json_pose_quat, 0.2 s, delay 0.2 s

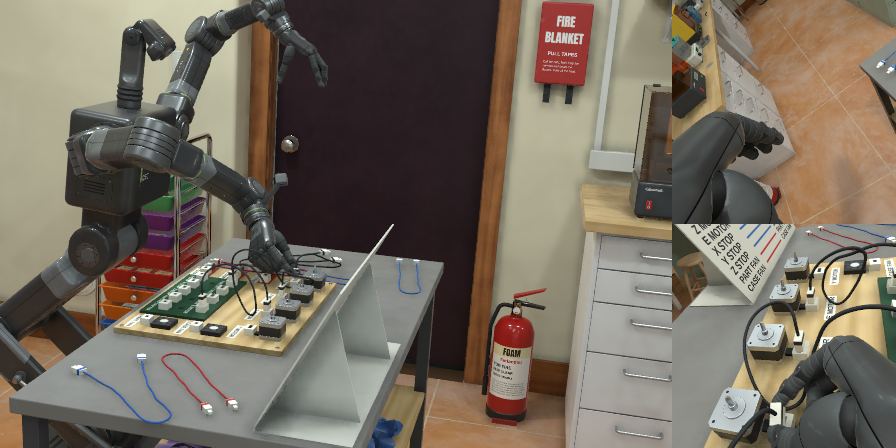R 561 -304 908, 73 -1 -69, -7 -100 -5, 4, tips 11 33 124, 18 60 126, 7 45 63, -10 43 56, -21 42 51. L 404 268 1262, 0 0 -100, -100 0 0, 96, tips 15 12 123, 21 -106 124, 4 -106 125, -13 -107 122, -28 -104 102. Base. Camera 1040 -2108 1498, -21 95 -25, 97 22 5
{"right": {"position": [0.561, -0.304, 0.908], "rotation": [0.012, -0.917, 0.041, -0.396], "gripper": 0.004, "thumb": [0.011, 0.033, 0.124], "index": [0.018, 0.060, 0.126], "middle": [0.007, 0.045, 0.063], "ring": [-0.010, 0.043, 0.056], "little": [-0.021, 0.042, 0.051]}, "left": {"position": [0.404, 0.268, 1.262], "rotation": [0.000, 0.707, -0.707, 0.001], "gripper": 0.096, "thumb": [0.015, 0.012, 0.123], "index": [0.021, -0.106, 0.124], "middle": [0.004, -0.106, 0.125], "ring": [-0.013, -0.107, 0.122], "little": [-0.028, -0.104, 0.102]}, "base": [0.000, 0.000, 0.000]}

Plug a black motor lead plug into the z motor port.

{"right": {"position": [0.558, -0.303, 0.894], "rotation": [0.011, -0.920, 0.039, -0.391], "gripper": 0.000, "thumb": [0.020, 0.072, 0.104], "index": [0.024, 0.022, 0.104], "ring": [-0.011, 0.043, 0.056]}, "left": {"position": [0.403, 0.268, 1.262], "rotation": [0.001, 0.707, -0.707, 0.001]}}
